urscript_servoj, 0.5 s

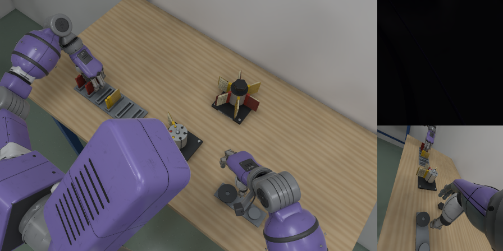R joints 95 58 -42 124 92 -80 1, 442 -141 1002, 1 2 -100, 51 86 2, 73, tips 15 3 125, 24 91 126, 6 91 125, -10 40 66. L joints 83 65 -34 65 105 -104 -91, 472 437 893, 0 0 -100, 0 100 0, 22, tips 15 -28 124, 23 -66 125, 7 -65 125, -10 -40 66. Torso joints 355. Base. Camera 115 -203 1852, 39 26 -88, 60 -80 3
servoj([1.6600, 1.0184, -0.7290, 2.1660, 1.6041, -1.3976, 0.0162]) # right
rq_move(60) # right
set_thumb([0.015, 0.003, 0.125]) # right
set_index([0.024, 0.091, 0.126]) # right
set_middle([0.006, 0.091, 0.125]) # right
set_ring([-0.010, 0.040, 0.066]) # right
servoj([1.4458, 1.1273, -0.5848, 1.1377, 1.8301, -1.8238, -1.5866]) # left
rq_move(195) # left
set_thumb([0.015, -0.028, 0.124]) # left
set_index([0.023, -0.066, 0.125]) # left
set_middle([0.007, -0.065, 0.125]) # left
set_ring([-0.010, -0.040, 0.066]) # left
set_torso([0.355])
set_base([0.000, 0.000, 0.0000])

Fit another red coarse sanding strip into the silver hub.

set_index([0.024, 0.091, 0.125]) # right
set_middle([0.006, 0.092, 0.125]) # right
servoj([1.4635, 1.1154, -0.5917, 1.1209, 1.8196, -1.8424, -1.5910]) # left
rq_move(241) # left
set_thumb([0.015, -0.035, 0.124]) # left
set_index([0.023, -0.057, 0.126]) # left
set_middle([0.007, -0.055, 0.126]) # left
